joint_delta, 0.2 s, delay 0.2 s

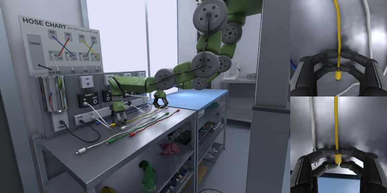R joints -7 13 24 68 131 131 133, 550 -143 848, 0 -3 -100, 99 12 0, 6, tips 19 -13 130, 18 9 129, -18 9 129, -18 -10 129. L joints 10 5 56 33 36 -113 11, 559 291 847, 0 2 -100, -96 27 0, 4, tips 18 11 130, 18 -9 129, -18 -10 129, -18 10 130. Torso joints 752. Base. Camera -96 816 1163, 63 -75 -18, -77 -64 -5

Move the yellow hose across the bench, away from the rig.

R500475532519470545469494t500505498i500493497m500494497r500507497 L503472539510517469514496t500499500i500504499m500505499r500495498
